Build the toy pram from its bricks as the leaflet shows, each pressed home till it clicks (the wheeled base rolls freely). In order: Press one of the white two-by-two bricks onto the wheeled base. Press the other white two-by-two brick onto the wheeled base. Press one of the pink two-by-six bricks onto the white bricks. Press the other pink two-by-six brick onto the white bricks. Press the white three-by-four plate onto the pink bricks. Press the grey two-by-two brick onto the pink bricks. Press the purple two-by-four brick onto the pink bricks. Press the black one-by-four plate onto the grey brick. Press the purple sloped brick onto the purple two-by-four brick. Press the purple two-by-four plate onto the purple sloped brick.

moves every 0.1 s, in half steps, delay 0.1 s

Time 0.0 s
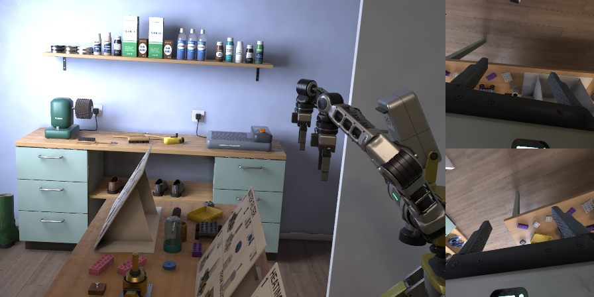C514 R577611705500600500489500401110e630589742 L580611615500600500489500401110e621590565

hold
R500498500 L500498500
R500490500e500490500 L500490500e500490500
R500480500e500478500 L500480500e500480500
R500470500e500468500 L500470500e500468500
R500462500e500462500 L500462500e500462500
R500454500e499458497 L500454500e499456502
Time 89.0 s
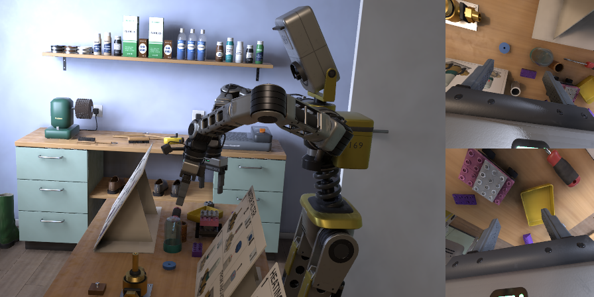C514 R495651684502600502422500563076e510573748 L474634607476597500497500600090e530551557

R503500531507534493500
R502498533507534493496
R502498533507534493500
R502500530504534493500
R501502532504534493500
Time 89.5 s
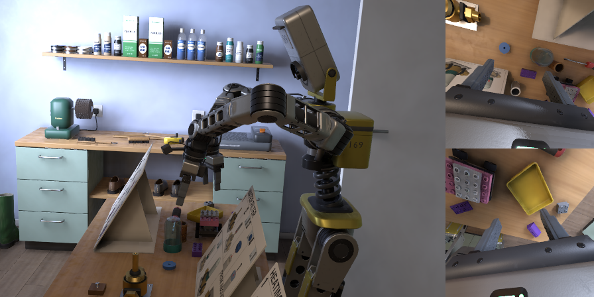C514 R496651692509599506446500584072e512572752 L474635607476597500497500600090e530551557

R502502530504534491496
R502504530504534491500
R502504533504534491500
R502506533503534492500
R500508529503534492496
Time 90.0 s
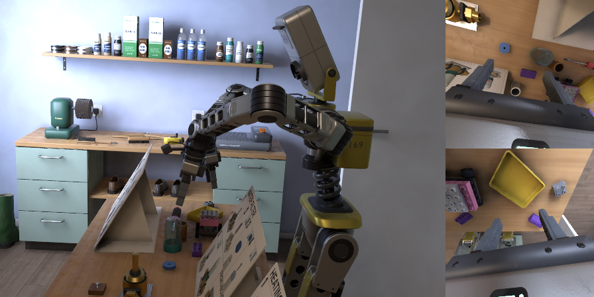C514 R496652700519598505475500597068e516573758 L474635607476597500498500600090e530551557

R498510528501534491500
R501510527501534491500 L500502500
R501508527501534491500 L504510508
R501508527499534490496e517502518 L509520516e493518503
R499510526498534492500 L512528522e487530501
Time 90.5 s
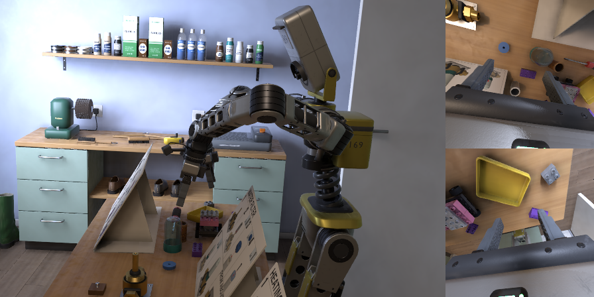C514 R496654708527596498507500600060e520575763 L474636608476597500498500600090e529551558

R499508526498534492500 L514534526500500500504e484534502
R498510525498534492500 L516538527
R498514525498534492496 L518542527
R497514527498534492500 L518544524
R499514526496534492500 L518544524e482530512
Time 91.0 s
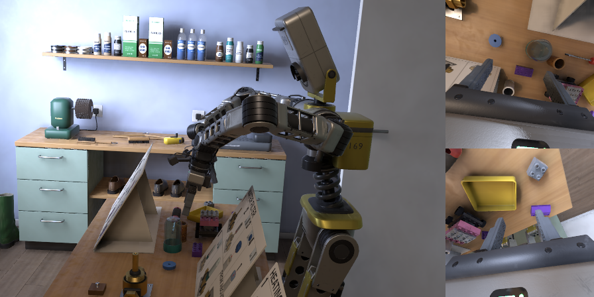C514 R496657714533594487538500592056e525577768 L478646615476597499497500600094e525558560

R498514525496534492500 L516544523
R497514522496534492500 L516544520
R498516521496534492500 L515544517500500500503
R498518521494534494503 L514546514e486534510
R498520518494534494500 L514546514500502500497
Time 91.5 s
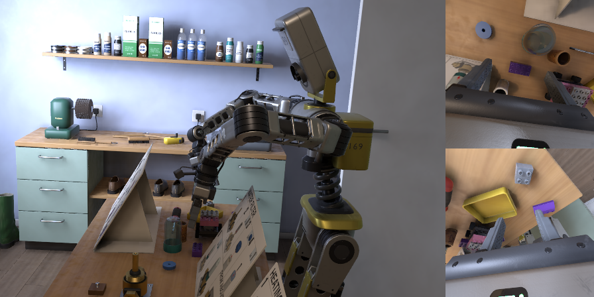C514 R495661721533590472565499576056e530580773 L483658620476597499497500600097e521566564

R497522515493534493495 L513546513
R496524514493536496500 L511546512
R496526514493532496500 L511546509e493542507
R497532515493522496500e507512504 L509542508e498548499
R497538515493512496500 L507536504
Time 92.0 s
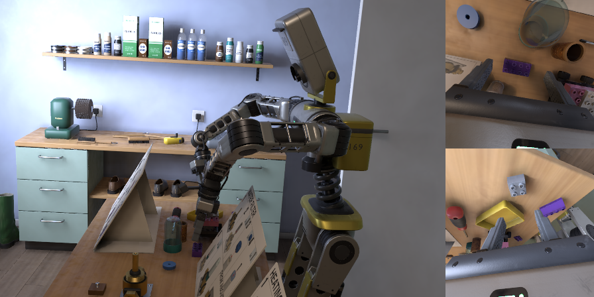C514 R494668725527587458585499553054e536584776 L486670623476597499498500600094e518575566

R498534511494506498500 L503526502
R501526506 L502518504
R502514501500500500500
hold
hold
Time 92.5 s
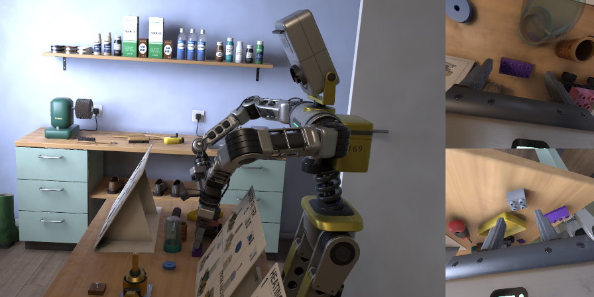C514 R494674727526585454587500549054e535587776 L487675624476597500498500600094e517581567

hold
R502514501500500500503e491496492 L499514497500500500503
R501530503500498500495 L501528496500500500496
R502538501 L502534497
R503534502502500501497 L501530498500500500493e504530498
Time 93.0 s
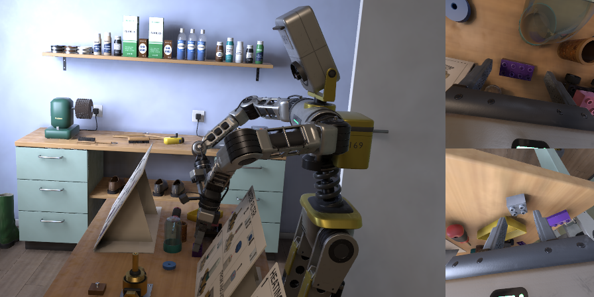C514 R495678727527585454586500550049e533587774 L487679623476597500498500600090e517582568

R502522501501500503500 L500520500
R499514502 L501514498
hold
hold
L500500500
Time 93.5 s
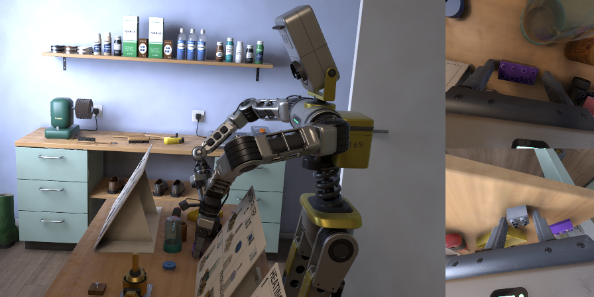C514 R495683727526585454586500550046e532589773 L487683623476597500498500600088e517587568

hold
R500500500500500500460 L500500500500498500460
R500500500500500500460 L500500500500498500460
R500500500500500500469 L500500500500500500460
L500500500500500500490
L500500500500500500490
L500500500500500500490
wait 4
R501492498 L499484504
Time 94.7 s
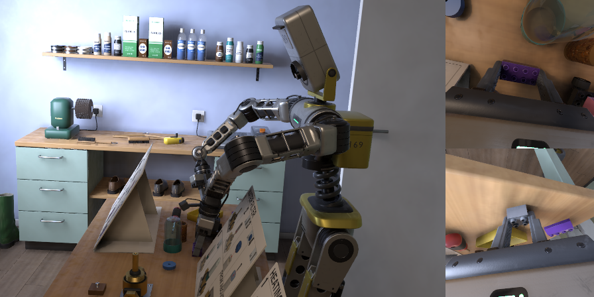C514 R495683727526585454586500550031e532589773 L487683623476597499498500600063e517587568

R501482498 L500464507
R499474497 L501442510
R499468497 L504430512500502500500
R499464494 L504436512500510500500e502456494
R500462493 L502450511500518500500
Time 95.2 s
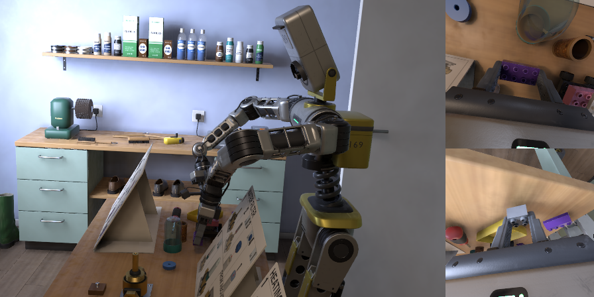C514 R495678727526585455586500550031e533587774 L487672625476597500498500600063e517581566

R501464488501504498500 L499464512500526500500
R502466487501508498500 L499472512500532500500
R501466484498512499500 L499474512500534500500
R501466484498516499500 L501476513500534500500
R499468480500516500500 L503476514500534500500
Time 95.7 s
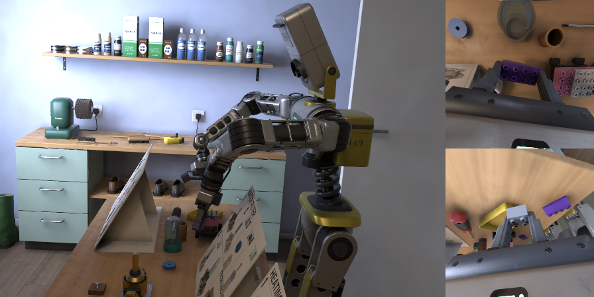C514 R495668724524585453589500546031e536582776 L487662628476597506522500597063e518574565

R498470477500516500500 L504476515500534500500
R499472473500516500500 L504476515500534500500
R500474471500516500500 L505478518500536500500e502480504
R498476470500516500500 L507480519500536500500
R498480470498516499500 L508482520500534500500
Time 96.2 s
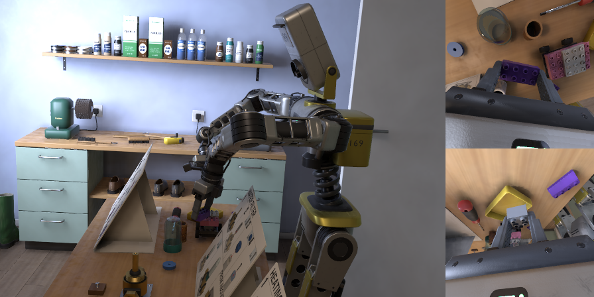C514 R494660717517585450595500532031e539580779 L488656632479597513552500585063e519569565

R499482466498516499500 L508482520500534500500
R502488465500516500500e498488499 L510488521500534500500
R503490463500516500500 L508490524500534500500
R500490464499516502500 L507494526500534500500
R500496464500516500500 L508498527500534500500
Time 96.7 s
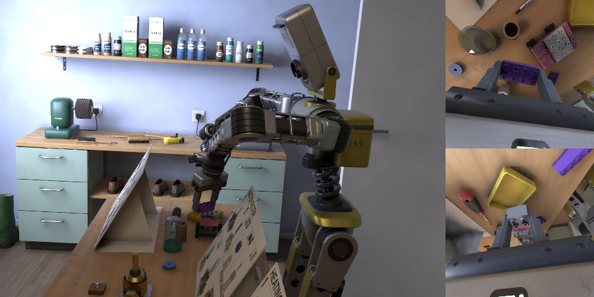C514 R494656708509585448599500517031e539578779 L491652638484597518576500565063e518566566

R499496466500516500500 L508500527500534500500
R501496467500512500500 L507504526500534500500
R502496472500508500500 L506506523500534500500
R502498479500504500500 L507508522500534500500
R502500487 L510512521500534500500
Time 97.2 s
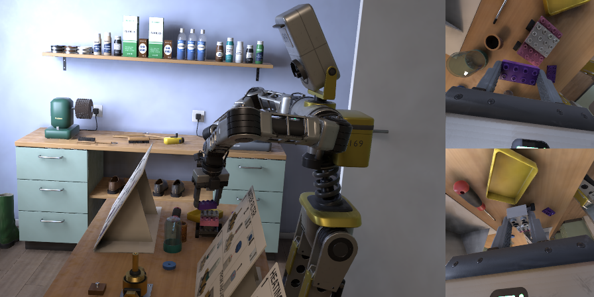C514 R494655699503585447600500505031e537577777 L493652645490597522593501537063e516568570

L510516521500534500500
L509516518500534500500
R500500500 L506518516500528500500
L506522516500520500500
L506524513
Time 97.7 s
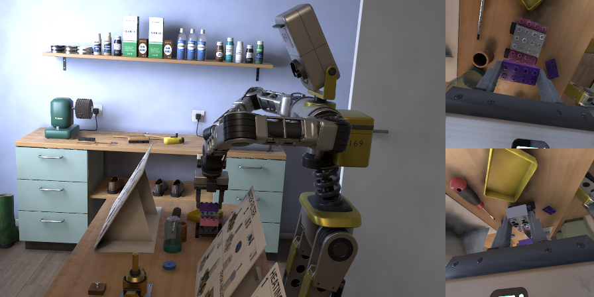C514 R495655698502585447600500504031e536577777 L495656650498597524600500508063e514572574

L506522509500504500500
L502512504
hold
hold
L500500500
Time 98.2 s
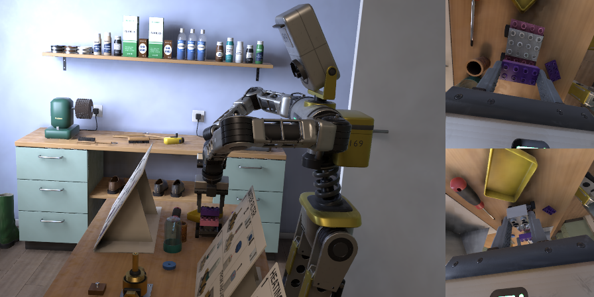C514 R495655698502585447600500504031e536577776 L496660652499597524600500503063e513575577

Re505510503 L500502500
L499506504
L500510507
L500512507
L501514506
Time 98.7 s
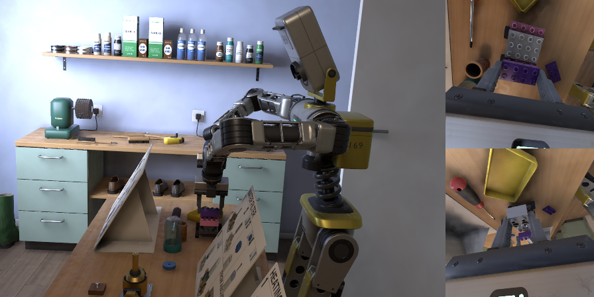C514 R495654698502585447600500504031e536579777 L496662653499597524600500503063e512576577

L499508504501500498500
hold
hold
hold
L500502500
L499506497
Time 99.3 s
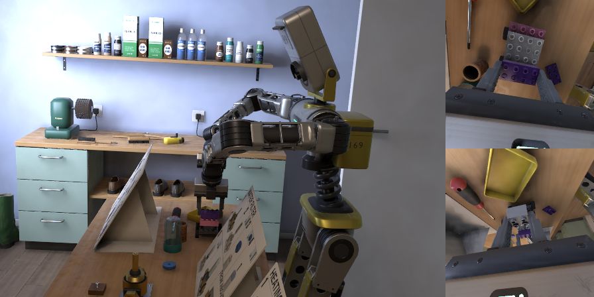C514 R495655698502585447600500504031e536579777 L496663654500597524600500503063e512578578

L499508497
L498508499
L499506502
L500508500
L500512500
